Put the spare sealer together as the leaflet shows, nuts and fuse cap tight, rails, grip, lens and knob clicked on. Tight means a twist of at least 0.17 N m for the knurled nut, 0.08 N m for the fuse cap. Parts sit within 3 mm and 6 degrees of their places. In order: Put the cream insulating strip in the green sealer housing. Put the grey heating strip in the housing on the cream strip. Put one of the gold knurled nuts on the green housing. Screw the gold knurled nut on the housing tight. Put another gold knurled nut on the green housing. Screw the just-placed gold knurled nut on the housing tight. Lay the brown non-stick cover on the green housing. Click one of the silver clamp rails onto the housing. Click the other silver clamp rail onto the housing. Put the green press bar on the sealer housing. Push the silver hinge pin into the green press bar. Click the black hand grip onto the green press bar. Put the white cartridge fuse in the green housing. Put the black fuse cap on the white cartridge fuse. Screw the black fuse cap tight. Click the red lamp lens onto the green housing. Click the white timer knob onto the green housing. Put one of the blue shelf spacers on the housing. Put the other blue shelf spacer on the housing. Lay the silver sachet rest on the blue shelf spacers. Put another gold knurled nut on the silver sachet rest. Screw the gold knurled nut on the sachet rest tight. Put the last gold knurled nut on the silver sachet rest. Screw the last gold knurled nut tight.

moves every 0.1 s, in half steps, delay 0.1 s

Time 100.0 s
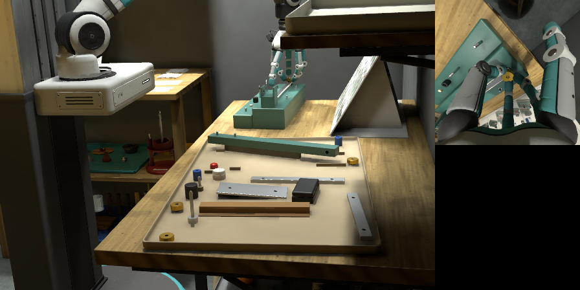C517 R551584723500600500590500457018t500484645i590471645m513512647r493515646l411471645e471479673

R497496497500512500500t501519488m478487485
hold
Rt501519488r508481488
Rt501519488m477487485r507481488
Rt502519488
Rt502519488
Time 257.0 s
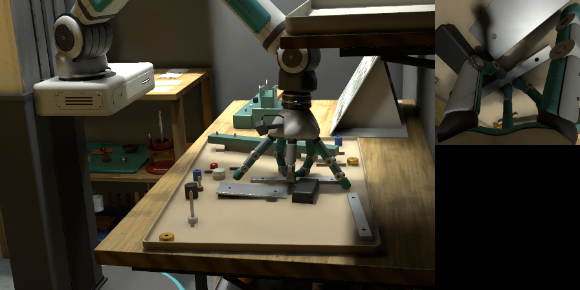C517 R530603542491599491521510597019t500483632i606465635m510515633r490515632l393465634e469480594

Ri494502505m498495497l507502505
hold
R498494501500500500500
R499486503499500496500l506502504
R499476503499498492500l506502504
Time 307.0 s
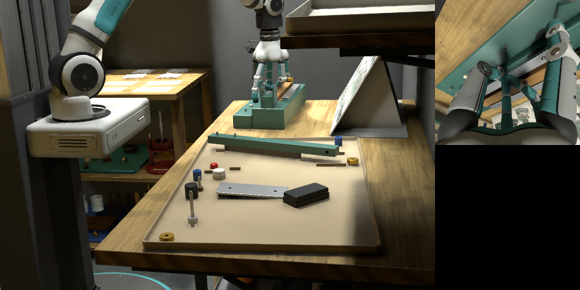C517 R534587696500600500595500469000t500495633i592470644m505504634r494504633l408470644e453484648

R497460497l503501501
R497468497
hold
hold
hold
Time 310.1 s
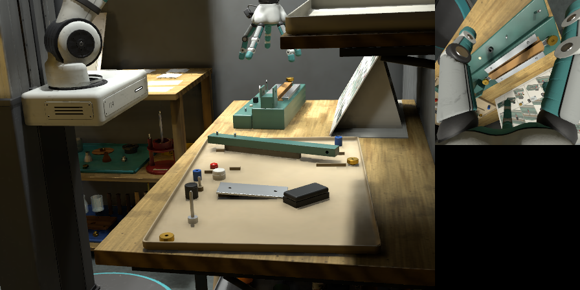C517 R534561695500600500595500469158t500412647i612464630m552571647r448572647l388463630e452463647

R492504441500480500500t500512500m495494500r504494500
R491506409500468500500t500512500m494492500r506492500
R488508387500460500500m494492500r506491500
R487510377500456500500t500505500m494491500r506491500
R485510373499454498500t500503500m494491500r506491500
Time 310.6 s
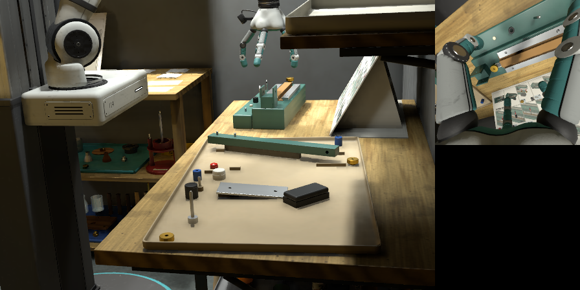C517 R532564670500600500600500500132t500428647i613463629m544560647r456561647l387463629e446457636

R487512372499454498500t500503500m493491500r507491500
R488512374498454501500t500505500m493491500r507491500
R488512374498454501500t500507500m493491500r507491500
R488510374498454501500t500508500m493491500r507491500
R487510372497454499500t500508500m493491500r507491500
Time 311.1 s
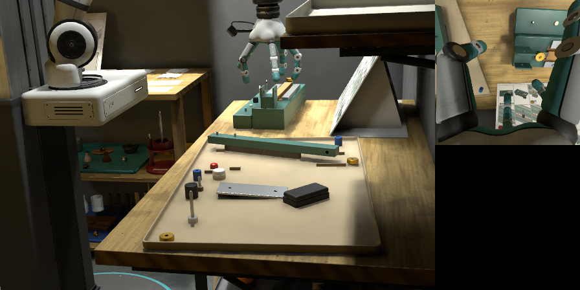C517 R529567639500600501592500539108t500434647i613463629m535549647r465549647l387463629e442453627

R487510372497454499500t500508500m493491500r507490500
R488510374498454501500t500508500m493490500r507490500
R488512374498454501500t500508500m493490500r507490500
R488516376497454499500t500509500m493490500r507490500
R489518384497458499500t500510500m493490500r507490500
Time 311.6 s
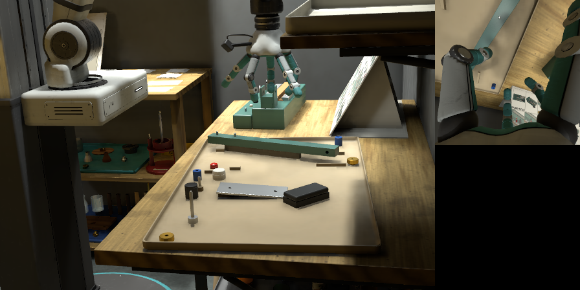C517 R525571605500600501567499574077t500446647i613463629m525535647r475535647l387463629e440453618

R492526417498470501500t500511500m497495500r504494500
R495532453498484501500t500511500m497495500r503495500
R497522480498492501500t500511500m497496500r503496500
Rt500511500
Rt500506498i499500501m496495498r504494498l501500500
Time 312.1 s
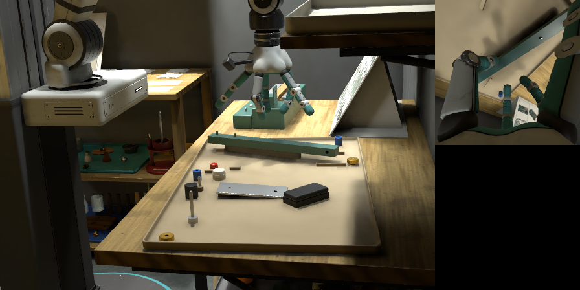C517 R524577589500600500550500586050t500464647i613463629m519526647r481526647l387463629e444455611

Rt500501500i501500500m499499500r501500500l500500499
Rt500502500
R499500498l496499496
R499512498r499501500l496499496
R497534499
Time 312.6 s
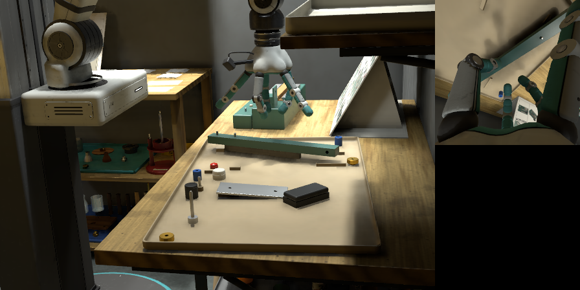C517 R524578589500600500551500586045t500469647i612464630m518524647r482525647l390464632e445455611

R497550499
R499556498499502498500
R497550499
R498540501
R498530501
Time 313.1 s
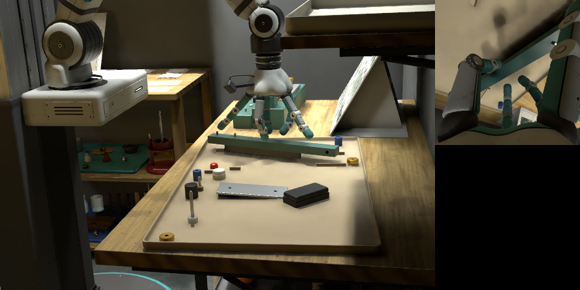C517 R524592589500600500551500586045t500469647i612464630m518524647r482525647l390465632e452459609

R497526499
R497518499
R497508499
hold
hold
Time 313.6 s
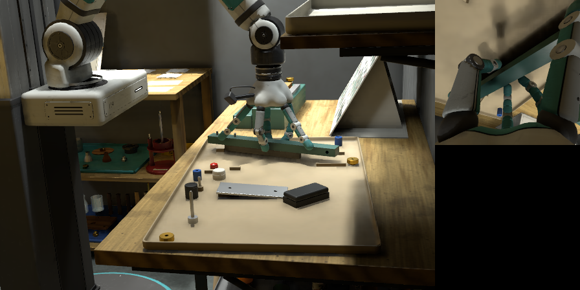C517 R524596589500600500551500586045t500469647i612464630m518524647r482525647l390465632e455461608

Rt500503500m497496500r502497500l497499497
Rt500505500m496495500r503496500
Rr503496500
Rt500505500m496495499r503496500
Rt500505500m496495499r503496500
Rt500505500m497495500r503496500
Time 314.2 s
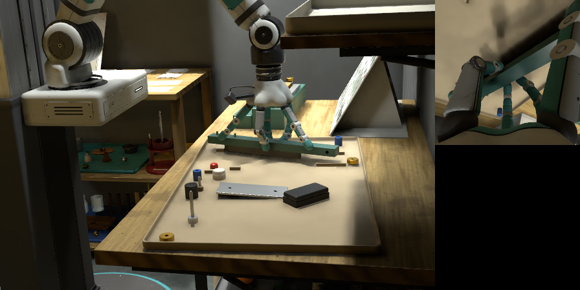C517 R524596589500600500551500586033t500475647i612464630m513519647r485521647l390465632e455461608

Rt500501500m497496500r503496500
Rt500499500m501500500r503495500
Rt500502499m499498499r501499499
Rt500512495i499500500m495492495r504494496l498499498
Rt500521490i497501503m490485491r508488492l501500501
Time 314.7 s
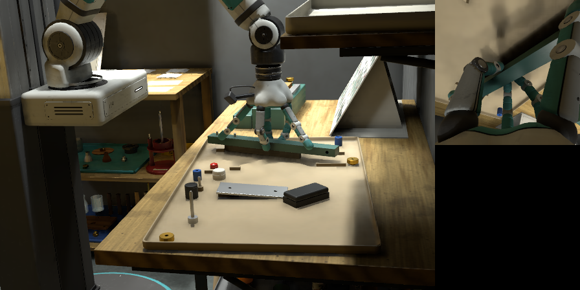C517 R524596589500600500551500586029t500475647i612464630m512517647r488517647l390465632e455461608

Rt500525485i494502505m487481487r511483488l504501503
Ri494502505l506502505
R498492501t500523486i494502505m490481488r509483489l506502505
R498480501i494502505m492481488r508483490l506502505
R497468499m492480488r507483490
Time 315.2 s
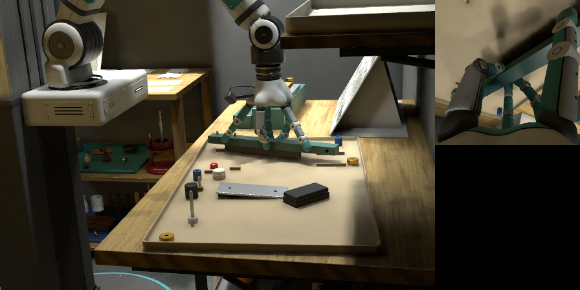C517 R524595589500600500551500586023t500479646i603467638m509517646r491517645l397467638e454460609

R497460499
R499466498
R499480498m493480488r506483490
hold
hold
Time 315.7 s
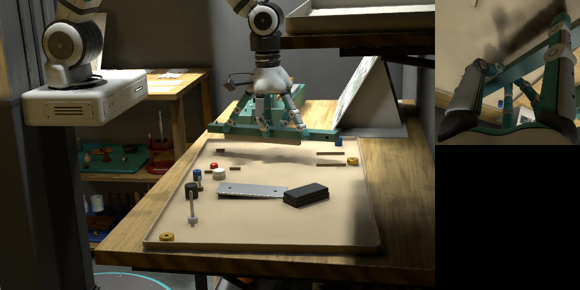C517 R524589589500600500551500586023t500479646i600468640m509516646r491516645l400467640e450458610

Rm494479488r505482490
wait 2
R498498501
hold
Rm495478488r504482490
R497498499
hold
R497492499
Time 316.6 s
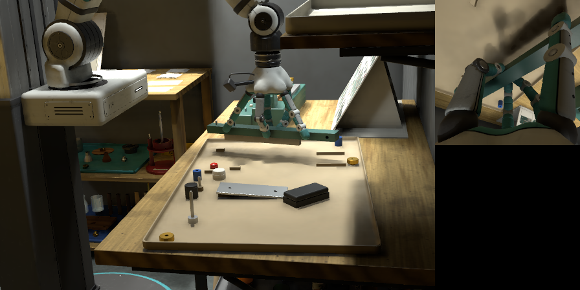C517 R524589589500600500551500586023t500478646i600468640m509516646r491516645l400467640e450458610

R497466499m496479488r503482491
R499434503
R501410519500508500500
R506406543502518499500
R512430581503532501500
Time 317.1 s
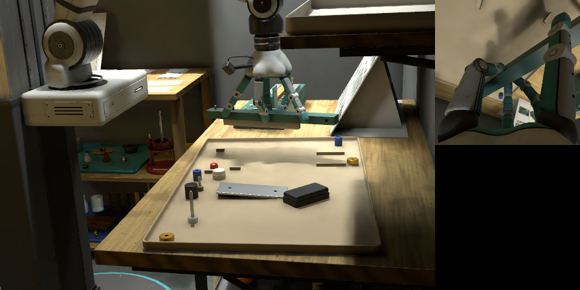C517 R524577591500600500553500585023t500478647i600468640m509515646r490516645l400467640e444455612

R517458616501544502500t500524485m497479489r502482492
R519476632501550502500
R520482634503554501500
R520484634503554501500
R518484635503554501500
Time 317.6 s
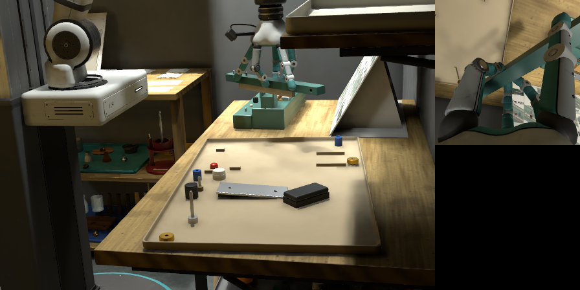C517 R529565621500600500583500556023t500477647i600468640m510515646r490515645l400467640e440453621

R518484635503554501500t500525485m498479490r501483492
R520484634504554499500
R520484636504554499500
R518484635503554501500m498479489r500483492
R520486634503552501500
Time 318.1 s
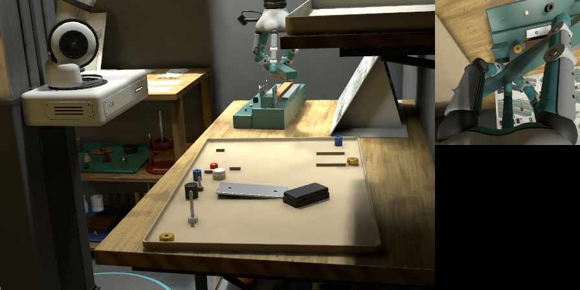C517 R535561658500600501600500508023t500477647i600468640m510515646r490515645l400467640e446456632

R519494626503550501500
R514526591503538501500
R508554553502522499500m499479489r499483492
R502554521
R500536504502502499500
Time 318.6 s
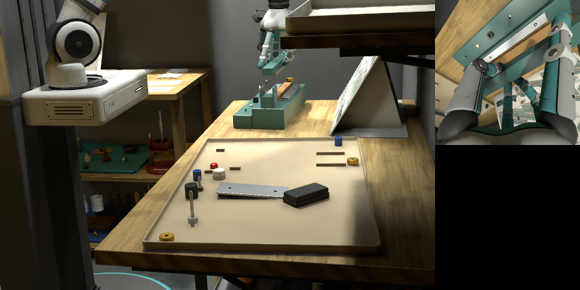C517 R540566687499600501595502470023t500477647i600468640m510515646r490515645l400467640e456464644

R499516496
Rr498483493
R497496499
hold
hold
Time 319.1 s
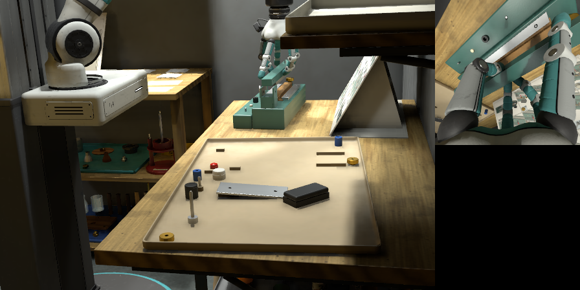C517 R540571687499600502595502469023t500477647i600468640m510515646r490515645l400467640e457466645

R499498498503500501500t500526484m500479490r497483493
R499502496504500505500
R499506496504500505500
R501510497
R499514498501500502500
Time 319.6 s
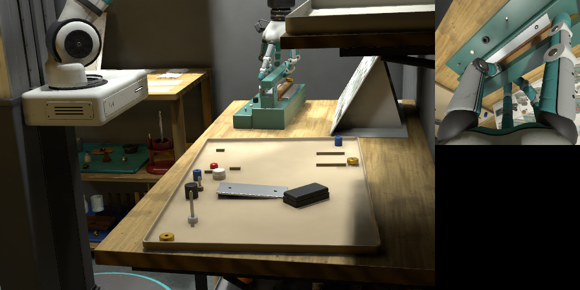C517 R540573687496600504595505469023t500477647i600468640m510515646r490515645l400467640e459467645

R497518499
R497518499
R497516499m501478489r496483493
R497516497
hold
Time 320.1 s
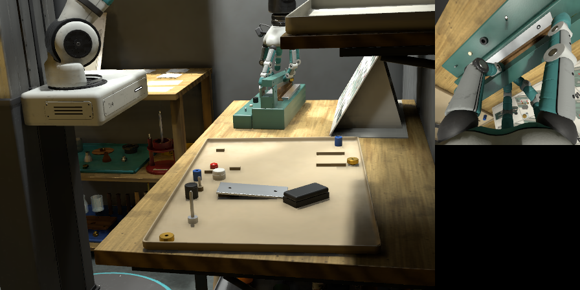C517 R541576687496600505595506469023t500477646i600468640m510515646r489515645l400467640e461468646

hold
R497506497
R497500497m502479490r496484494
R499500496
R500500496
R499500498
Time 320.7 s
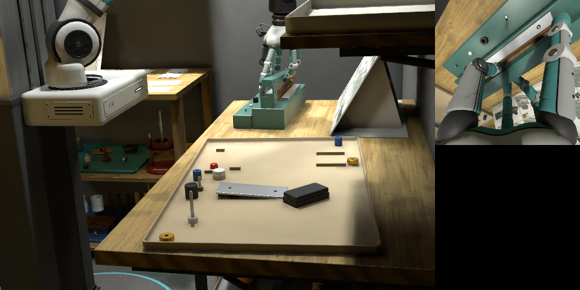C517 R541576687495600504595506469024t500477646i600468640m510515646r489515645l400467640e461468646

R498496501
R494494502
hold
R494496500
R495496498
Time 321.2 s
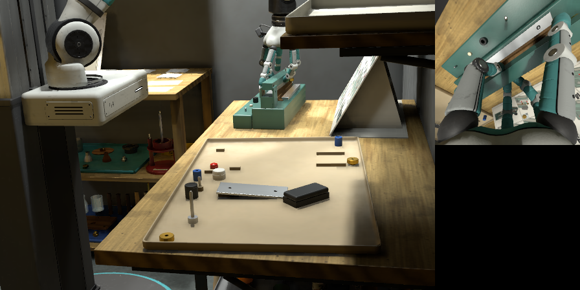C517 R541576687496600504595506469024t500477646i600468640m510515646r489515645l400467640e460468646

R494496496m503478490r495484494
R498496494
R500496494
R500496496
R501496497
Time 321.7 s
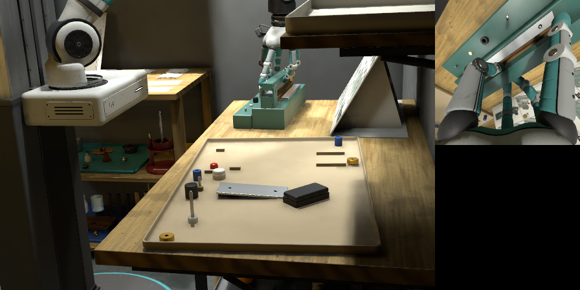C517 R540576687496600504595506469024t500477647i600468640m511514646r489515645l400467640e460468646

R502496499
R498496501
R496498501
R496504501
R497510499
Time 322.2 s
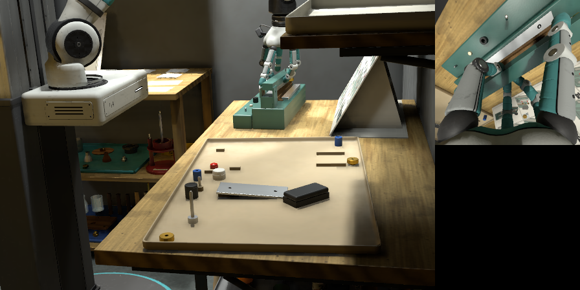C517 R541577687496600504595506469024t500477647i600468640m511514646r489515645l400467640e460468646

R497506499
R497500499
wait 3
R497498499t500514493m499490496r500494498
Rt500501500m500499500r500499500
Rt500499500m501500500r499500500
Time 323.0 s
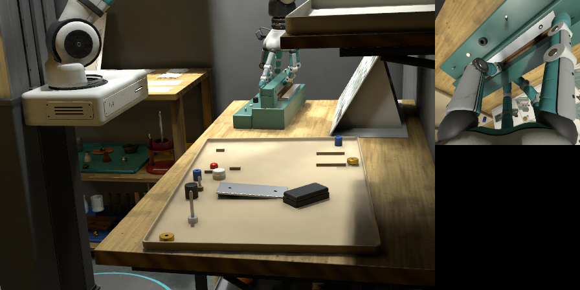C517 R540578687496600505595506469025t500476647i600468640m510515646r489516646l400467640e461469646

Rm501500500r499500500
Rt500500499m501501500r499501500
Rt500500499m502501500r498501500
Rt500496499i501500499m504504500r496504500l499500499
Rt500493499i507498495m507508500r495507500l494498495
Rl490497492
Rt500498500i509497493m504505500
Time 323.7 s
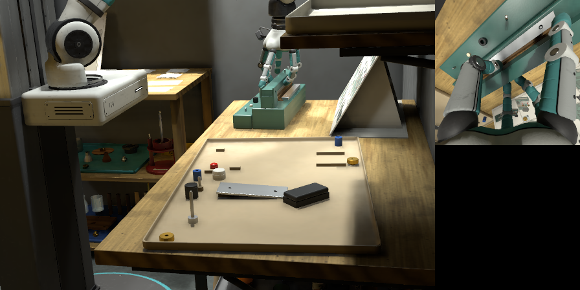C517 R540578687496600504595506469039t500469646i603467638m515521646r484521646l398467638e461469646

Rt500502500i507498494l492497494
Ri506498495
Rl497499497
Ri503499497
hold
